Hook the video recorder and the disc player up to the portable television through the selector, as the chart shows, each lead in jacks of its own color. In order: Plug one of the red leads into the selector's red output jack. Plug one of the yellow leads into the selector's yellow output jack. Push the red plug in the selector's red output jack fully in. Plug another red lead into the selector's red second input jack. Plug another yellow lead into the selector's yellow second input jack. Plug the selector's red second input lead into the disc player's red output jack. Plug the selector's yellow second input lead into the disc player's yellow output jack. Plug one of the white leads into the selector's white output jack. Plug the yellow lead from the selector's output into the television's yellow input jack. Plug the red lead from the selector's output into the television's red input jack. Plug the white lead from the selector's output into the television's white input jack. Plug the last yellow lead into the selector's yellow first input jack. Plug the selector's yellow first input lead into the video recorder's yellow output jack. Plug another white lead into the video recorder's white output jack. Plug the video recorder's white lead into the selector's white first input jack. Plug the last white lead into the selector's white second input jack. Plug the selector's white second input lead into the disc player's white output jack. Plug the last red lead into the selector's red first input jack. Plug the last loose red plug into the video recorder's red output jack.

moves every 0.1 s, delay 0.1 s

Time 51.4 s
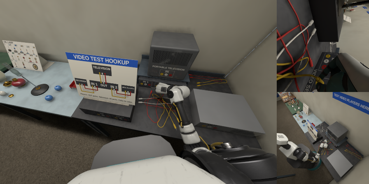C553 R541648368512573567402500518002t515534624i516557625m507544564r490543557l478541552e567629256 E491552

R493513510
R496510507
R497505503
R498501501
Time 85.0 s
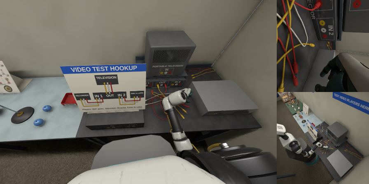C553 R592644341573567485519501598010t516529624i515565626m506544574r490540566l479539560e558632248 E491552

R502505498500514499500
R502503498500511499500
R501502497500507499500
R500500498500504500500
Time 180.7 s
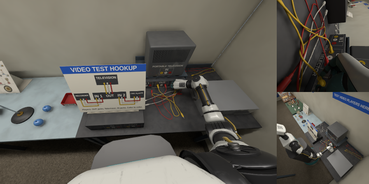C553 R576654382497574567400500496011t514529624i515565625m507543573r490541564l479539559e590610275 E491552

R500481489500508500500m499500501r500499501
R501486490500513500500r500499501
R501493491500518500500
R501495493500520500500
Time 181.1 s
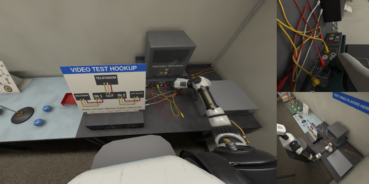C553 R577649379504574567400500506011t515529624i515565625m506543574r490540566l479539559e595609268 E491552

R500497493500521500500
R501498494500521500500
R501499494501521500500
R501499495501522500500
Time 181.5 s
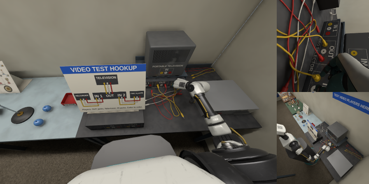C553 R579648376522574563406500533011t515529624i515565625m506543574r490540566l479539559e594613261 E491552

R501500495500522500500
R502500495500521500500
R502500495500521499500
R502500495500521499500
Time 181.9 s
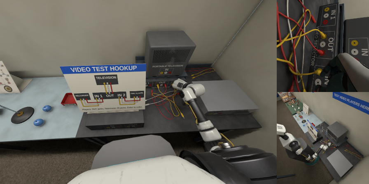C553 R580648374539575554419500559011t515529624i515565625m506543574r490540566l479539559e586620257 E491552

R502499496500522499500
R502499496500522500500
R502499496500522500500
R503499496500521499500
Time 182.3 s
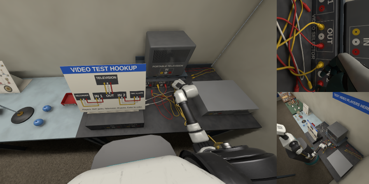C553 R582648372553575540440500580011t515529624i515565625m506543574r490540566l479539559e575626257 E491552

R503499496500521499500
R503499496500521499500
R503499496499521500500
R503499496499521500500
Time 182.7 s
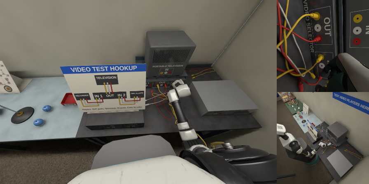C553 R584649370562575523466500594011t515529624i515565625m506543574r490540566l479539559e564629260 E491552

R503499496500520500500
R502499497500517499500
R501499497500513499500
R500498498500509499500
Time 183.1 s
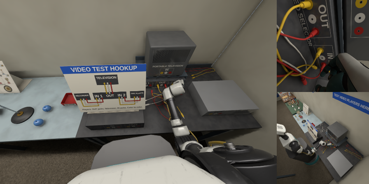C553 R586649368566575505492500600011t515529624i515565625m506543574r490540566l479539559e557630264 E491552

R500499498500505500500
hold
R500498499500501500500
hold
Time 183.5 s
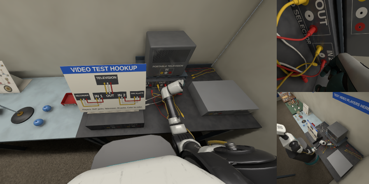C553 R587649367566575499501500600011t515529624i515565625m506543574r490540566l479539559e555629266 E491552

R499498499
R498499500
R496499502500499500500 B499500498
R493498506 B496499496
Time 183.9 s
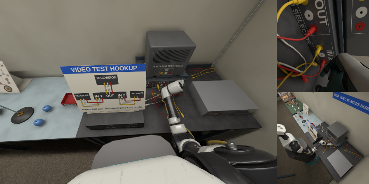C553 R586649368566575499501500600011t515529624i515565625m506543574r490540566l479539559e554629267 E491552

R490498509500498500500 B494498493
R486498512500498500500 B492498490
R483498515500497500500 B490498488
R479498519500497500500 B488497486
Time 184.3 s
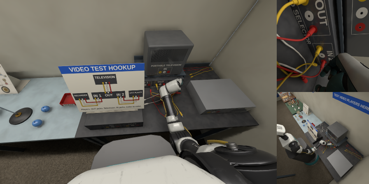C553 R583649371566575500499501600011t515529624i515565625m506543574r490540566l479539559e551629269 E491552

R477497521501497500500 B486497484
R475498523501496500500 B485497482
R473499524500496500500 B484497481
R472498524500496500500 B484496481
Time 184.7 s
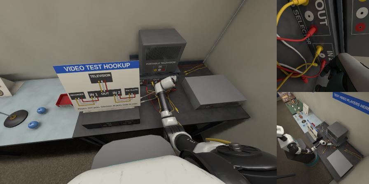C553 R575649380566575503495500600011t515529624i515565625m506543574r490540566l479539559e544626276 E491552

R471498524500496500500 B484496481
R471498524500496500500 B484496481
R472498523501496500500 B484497481
R473498521501496500500 B485497482
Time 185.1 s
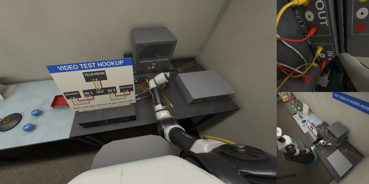C553 R563649390566575506490501599011t515529624i515565625m506543574r490540566l479539559e536622284 E491552

R474498518500496500500 B486497483
R476498517500496500500 B487497485
R479499515 B489497487
R483498512501498500500 B491498489
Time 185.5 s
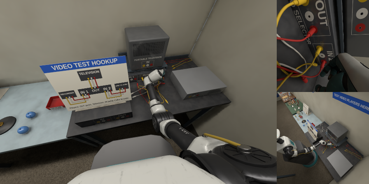C553 R553649398566575509484501599011t515529624i515565625m506543574r490540566l479539559e530616291 E491552

R486498509501498500500 B493499492
R491498505500498500500 B495499494
R494498502
hold
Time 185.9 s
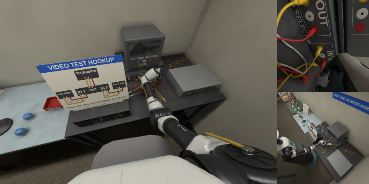C553 R548649403566574512482501598011t515529624i515565625m506543574r490540566l479539559e528613294 E491552

R499499500
hold
hold
hold
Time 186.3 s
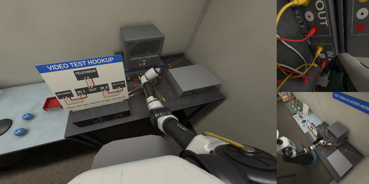C553 R548649403566575512482501598011t515529624i515565625m506543574r490540566l479539559e528613294 E491552

hold
hold
E497499
E479496
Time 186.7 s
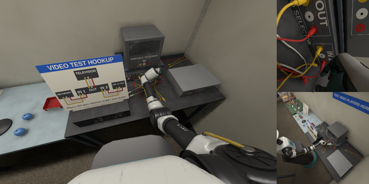C553 R548649403565575512482501598011t515529624i515565625m506543574r490540566l479539559e528613294 E491552

E448489
E417482
E399478
E403479
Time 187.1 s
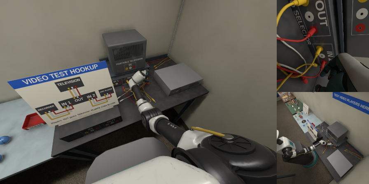C550 R511650408562575525461501592011t515529624i515565625m506543574r490540566l479539559e514614298 E479549

E429485
hold
hold
hold
